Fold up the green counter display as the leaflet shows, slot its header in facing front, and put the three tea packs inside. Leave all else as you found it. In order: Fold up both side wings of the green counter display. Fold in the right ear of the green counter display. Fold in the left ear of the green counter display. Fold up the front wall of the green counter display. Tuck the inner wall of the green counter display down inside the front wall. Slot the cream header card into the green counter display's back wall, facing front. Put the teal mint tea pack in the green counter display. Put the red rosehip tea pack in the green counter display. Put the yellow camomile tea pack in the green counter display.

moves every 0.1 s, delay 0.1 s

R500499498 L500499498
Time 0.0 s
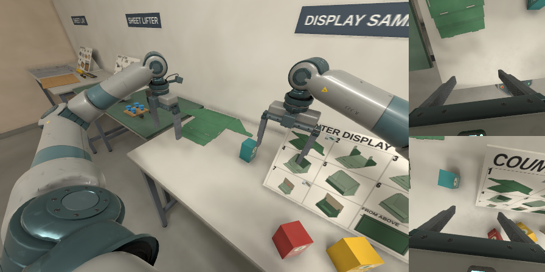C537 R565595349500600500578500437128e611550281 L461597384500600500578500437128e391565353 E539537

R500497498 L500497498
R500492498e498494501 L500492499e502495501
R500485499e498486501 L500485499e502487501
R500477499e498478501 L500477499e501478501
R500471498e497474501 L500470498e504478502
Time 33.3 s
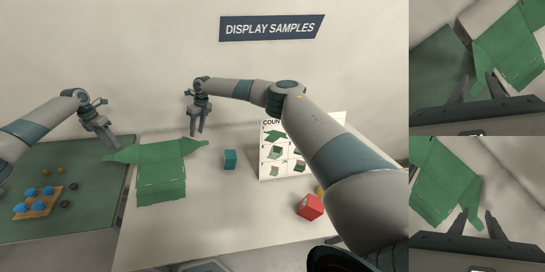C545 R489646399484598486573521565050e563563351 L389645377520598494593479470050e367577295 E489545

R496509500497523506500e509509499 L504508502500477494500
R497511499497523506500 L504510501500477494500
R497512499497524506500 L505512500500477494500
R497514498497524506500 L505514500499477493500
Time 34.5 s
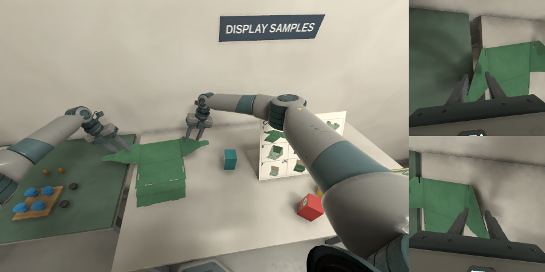C545 R482660398468594493592533519050e567574349 L396660380532594507592467520050e366588290 E489545

R479479494503500486500 L523479503497500515500
R476479494504500483500e444475501 L525480504496500517500
R475482493504500482500e437478498 L528483505496500518500
R473486493504500482500e432483493 L530486505496500518500
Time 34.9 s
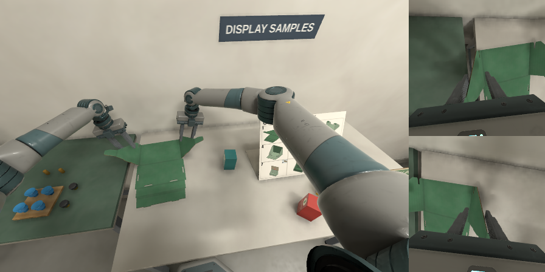C545 R474654397482598496596519520050e554567351 L403654381518598504596482521051e370583295 E489545

R477490494504500485500 L526489504497500514500
R485493496 L517493502498500509500
R495496497
hold
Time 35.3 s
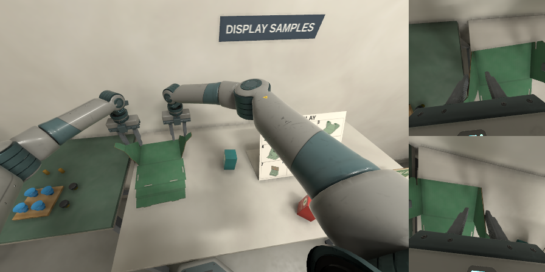C545 R467651395499600500598501521050e536561349 L411651383501600500598499521051e378580303 E489545

hold
hold
R501499499500500500460 L501499500500500500460
R501499499500500500460 L501499499500500500460
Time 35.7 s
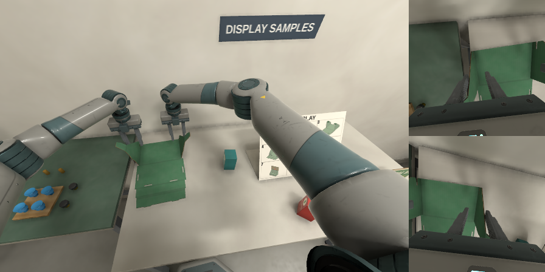C545 R466650395500600500598500521050e535561349 L412650383500600500598500521051e378579304 E489545

R501499499500500500470 L501498499500500500463
hold
R501509498 L501508499
R501526498 L501525499
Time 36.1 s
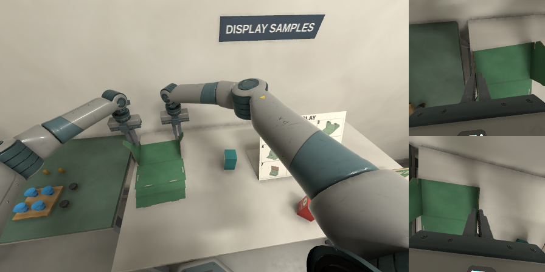C545 R466650395500600500598500521008e535561349 L412650383500600500598500521008e379579304 E489545

R501532498 L502532499
R501524499 L502525499
R501511500
hold
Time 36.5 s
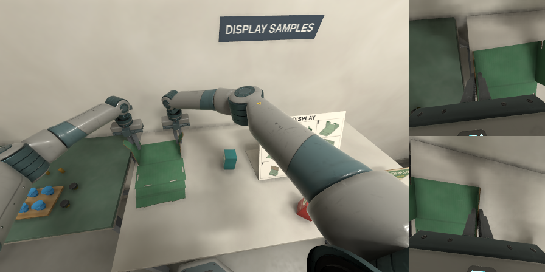C545 R466659395500600500598500521009e533567348 L412658383500600499598500521009e380584304 E489545

hold
hold
hold
R501499499500500500491
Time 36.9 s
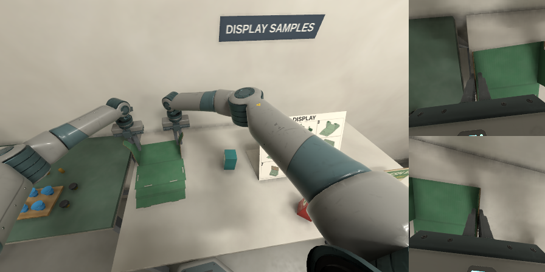C545 R466660395500600500598500521008e534567348 L412659383500600500598500521008e380584304 E489545

hold
hold
hold
hold
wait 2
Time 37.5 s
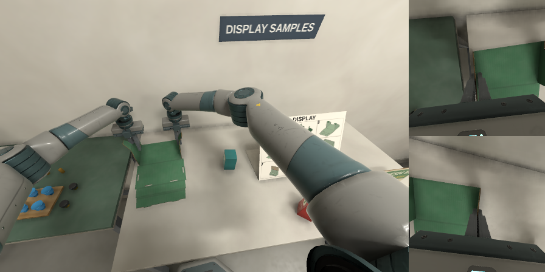C545 R466660395500600500598500521002e534567348 L412660383500600500598500521008e380584304 E489545

hold
R501498499
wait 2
R502495497504500501500 L501496497501500500500
R503493495508500502500 L502493495
R504489492515500503500e527480508 L502489492502500501500
R504487489519499504500e531475507 L504486490502500501500
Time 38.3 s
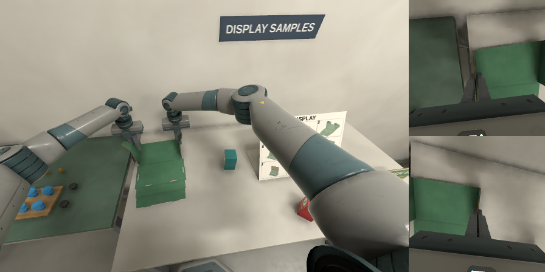C545 R466658394499600505598500520002e536566348 L412659382500600501598500521008e379584303 E489545

R504486486522499505500e529472506 L504485488503500501500
R503487484523499505500 L504485486
R503488483523499505500 L504487485502500500500
R503489483524499505500 L504488485502500500500
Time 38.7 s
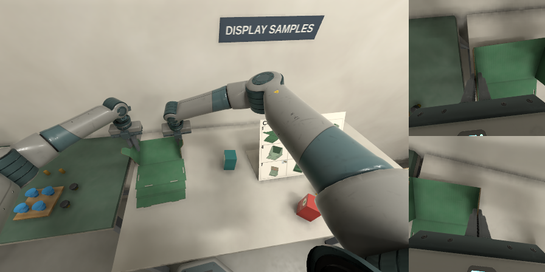C545 R467655391495595530598499520002e546557351 L413655379499600504598500521008e375583300 E489545

R504490483524499505500 L504489484503500500500
R504491483524499505500 L505490483503500501500
R505492482525499505500 L504491482
R504493482524499505500e497515500 L505492483502500501500
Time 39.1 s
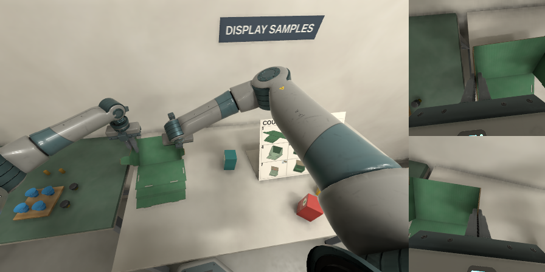C545 R468652385489583554598500520002e550554352 L414651373498600507598500521009e370583296 E489545

R503495487518499504500e495513499 L504494487e493498495
R501498493
hold
hold
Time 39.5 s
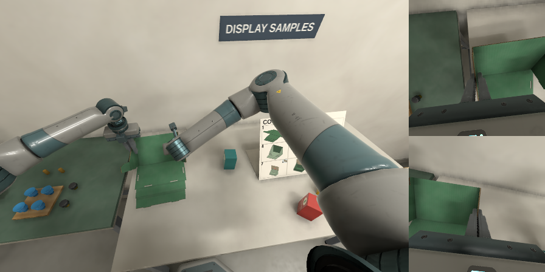C545 R469649381485571568598500521002e550557352 L414649370498600509598500521009e367581294 E489545

hold
hold
L501499499500500500492
hold
hold
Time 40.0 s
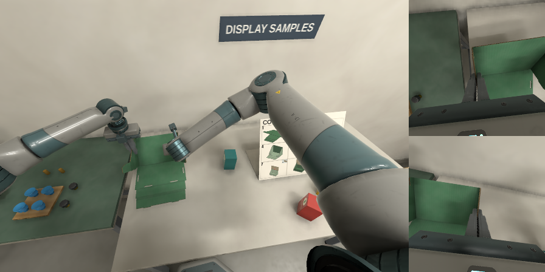C545 R469649381485571568598500521002e549557352 L414649370498600508598500521002e367581294 E489545

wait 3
R501500499501500500514
R501500499501500500507
hold
R501499500
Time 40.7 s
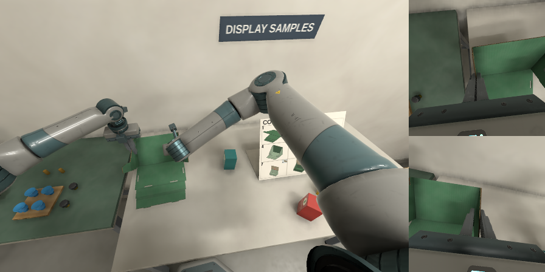C545 R469650381485571569598500521012e549557352 L414649370498600508598500521002e367581294 E489545

R502498497 L501499497504500501500
R503497493500500500500 L502499493510500502500
R504497489499500500500 L503500488516500503500
R504496485 L504499484520500504500
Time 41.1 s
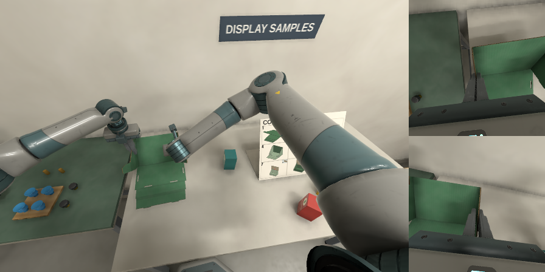C545 R469649380485571569598500521008e549557351 L414649369497599511598500521002e366581292 E489545

R504497482498500499500 L505500481523500505500
R504498481498500499500e499499500 L505501480523500505500
R505500482498500499500e498497500 L506502479524500505500
R505501482498500500500 L506503479523501505500
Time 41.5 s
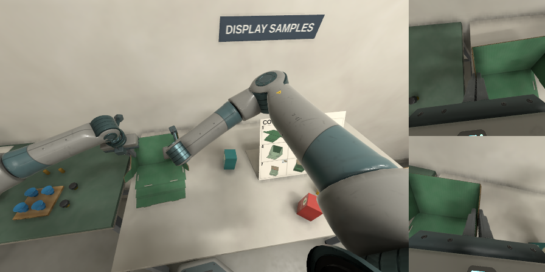C545 R470649375486572568598500521008e550557352 L415648364492593536598500522002e358585282 E489545

R505502482498500500500 L507504480522501505500
R504503483498500500500 L506505482521501505500
R504503487 L506504485517500504500
hold
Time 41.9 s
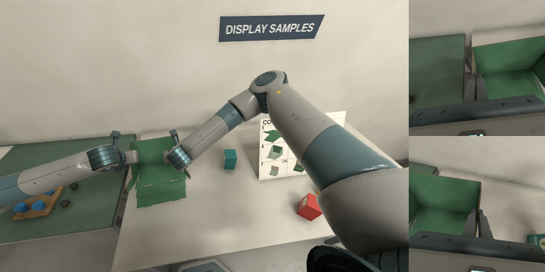C545 R472649370486574566598500521008e550557352 L417649358487579559598500521002e354591272 E489545

R501500496 L503501495
hold
R501499499
hold
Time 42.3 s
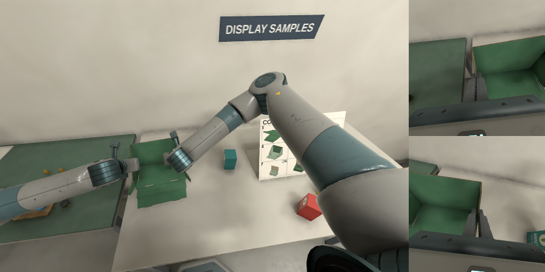C545 R472650368486574565598500521008e550558352 L417650356486574566598500521002e354594269 E489545

R501499499500500500492
hold
hold
hold
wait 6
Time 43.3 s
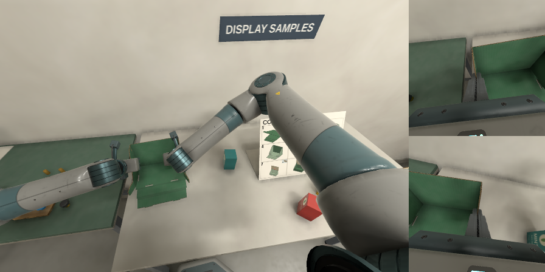C545 R472650368486574565598500522002e550558352 L417650356486574566598500521002e354594269 E489545

R501499500
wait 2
R502500498502500501500 L502501498502499501500
R502501497504499501500 L503501496505499501500
R503502494507499502500 L503502494508499502500e502509495
R503503492509500502500 L503503492510499503500
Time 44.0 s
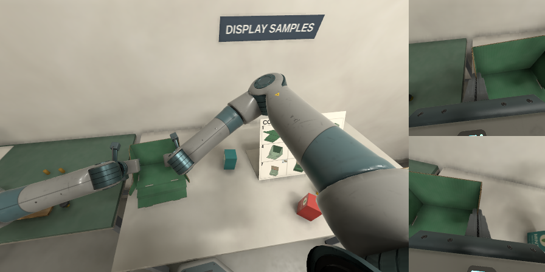C545 R472650368485572568597500522002e550559352 L418650355485572568598500522002e354595269 E489545

R503503492509500502500e491514498 L503503492510499503500
R502503493508500502500e491512498 L502503493509500503500
R502502495505500502500 L502502495506500502500
hold
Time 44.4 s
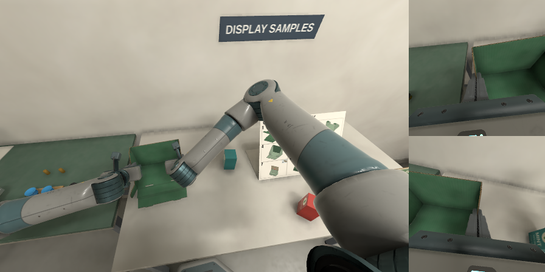C545 R473652366483564575597500522002e547564351 L418651353483564575597500523002e355599266 E489545

hold
R501500499500500500500
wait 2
R501500499500500500524 L501500499501500500524
hold
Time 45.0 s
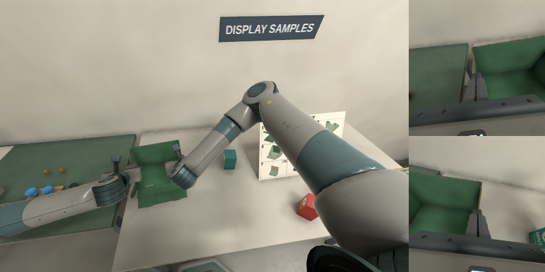C545 R473652365483563575597500522002e546565351 L418652353482562576597500523002e355600265 E489545

hold
hold
R502498496498500500500 L502496497498500500508
R503497490495500499500 L503490493494500499500
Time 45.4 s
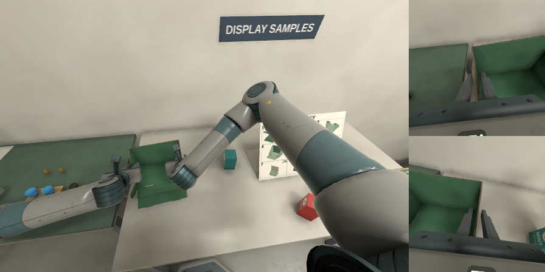C545 R473652365483563575597500522026e546565351 L418652353482562576597500523026e355601264 E489545

R505495482489500498500 L504483488489500498500
R508493473484500496500e508482502 L505476483484500496500
R509493470481499495500e512476503 L506474482481501496500
R509494471479498494500 L506475484481505497500
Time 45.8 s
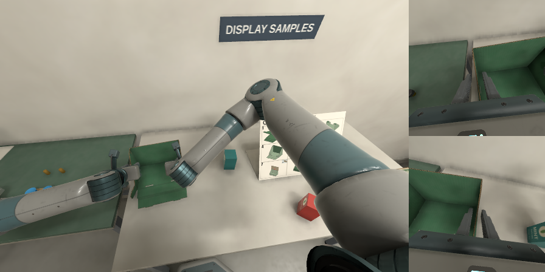C545 R474651360484571569597500522026e548562351 L419648350484570570597500523034e354596267 E489545

R509496476482494493500 L507477490484511498500
R509498481487489491500 L507478496487516499500
R510500485492484490500 L507479501490519500500
R513501489494481489500 L507480505491521500500
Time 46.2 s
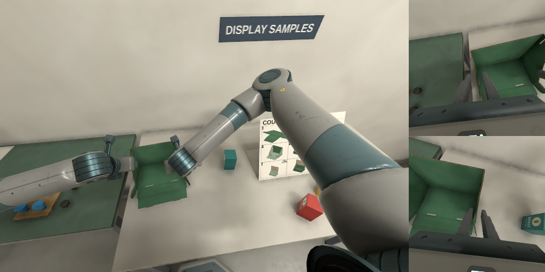C545 R476650352487585552596497528026e552555352 L421640346492582556599501513034e351586270 E489545

R514503491495480489500e508479500 L508481507492522500500
R515504492495480489500 L507482508492522500500
R514505493496480489500 L507484507492522500500
R512505494496480489500 L506485507492522500500
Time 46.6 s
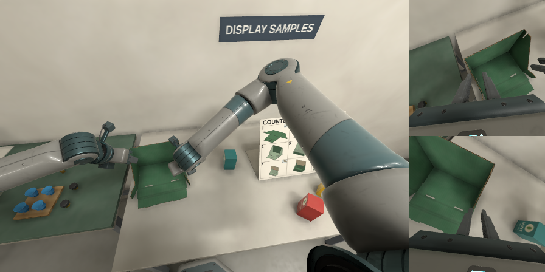C545 R481651349488589543586488549026e554548352 L423634348505588548599502488034e349578270 E489545

R511505495496480488500 L506487507493522500500e500481508
R509504495495480488500 L506488508493522500500
R509505495496479489500 L506490509494522499500
R507505495498479490500 L506491510497522498500
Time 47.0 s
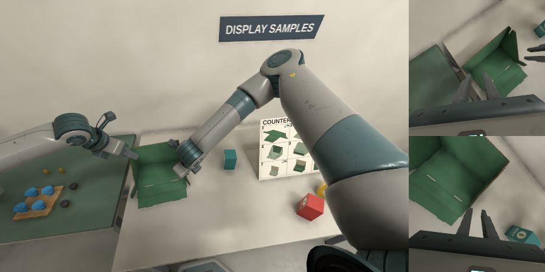C545 R484653347491593536570480569026e554543352 L424630351515592537593499463034e348572272 E489545

R507506496500479491500e499501500 L507493511500522497500
R504505496501479492500e502506501 L507495512503522497500
R504506496502478492500e500504501 L508497513504523496500
R503506495502478492500e496505500 L508500514505523495500
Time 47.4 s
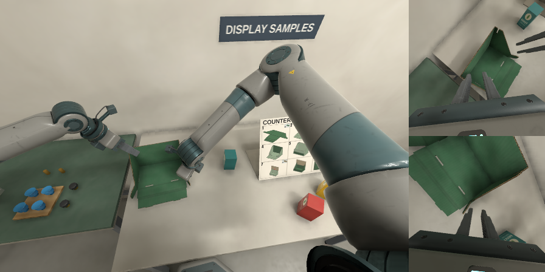C545 R486655346492594533548475584026e554541351 L426628355527592530580496440034e349570274 E489545

R502507495502478492474e498508501 L508501515505522495500
R501507495502478492500e503514502 L507502515505522495500
R500506496502478493500e501512501 L507501514505522495500
R501506496502478493500e497507500 L508502514506522495500
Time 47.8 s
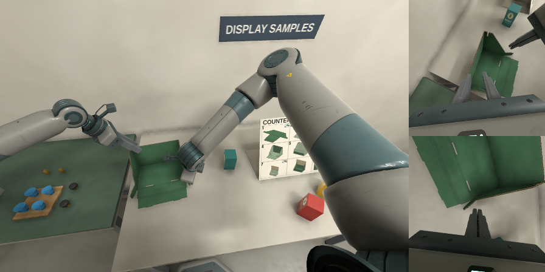C545 R486657344493594533523469593000e553544352 L428628360539588526561496421034e350572275 E489545

R500506496502478493500e495502500 L508501514506522495500
R500506495502478492500e495507500 L507501513506522495500
R500506496502480493500e499508501 L506501512505520495500
R500505496501484494500e497508500 L506501510504517496500
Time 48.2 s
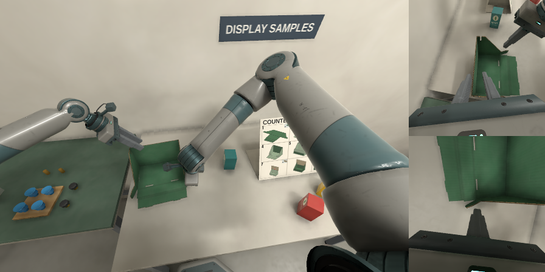C545 R486659343492594533495467594000e552545352 L431629365550584519539498408034e353575279 E489545

R501503498501489496500e497502500 L505501507503512498500
R501501498
hold
hold
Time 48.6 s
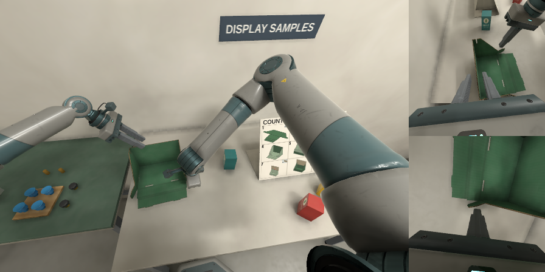C545 R486661343493594533479466592000e551547351 L432630367556582513523500403034e356577282 E489545

hold
hold
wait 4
L501499500
hold
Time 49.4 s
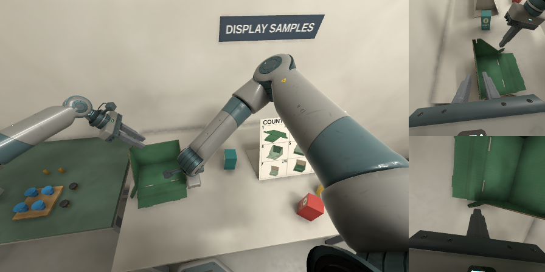C545 R486661343493594533479466592000e551547351 L432630368556582514523500403034e356577282 E489545

hold
hold
hold
L506505500
L511513501
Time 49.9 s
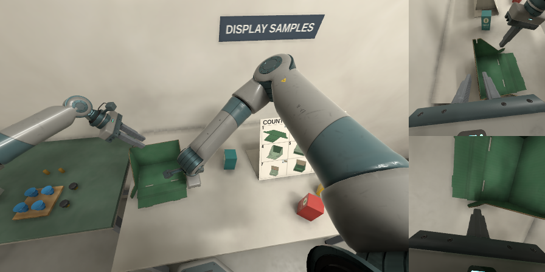C545 R486661343493594533479466592000e551547351 L432630368556582514523500403034e356577282 E489545

L519524503
L524532505
L528538505
L528538506
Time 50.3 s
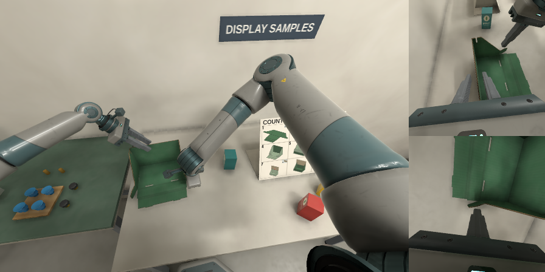C545 R486661343493594533479466592000e551547352 L438638369556582513523500403034e359581285 E489545

L525533504500499500500
R501500499 L519525503e514513510
R501508500500499500500e506516501 L511515501e508506506
R502515500e511528502
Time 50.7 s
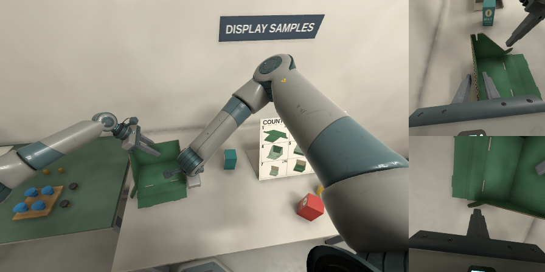C545 R486661342493594533479466592000e551547351 L445649371556582513524500403034e364587288 E489545

R502515500e510528501 L503501500
hold
hold
L501498499500500500466
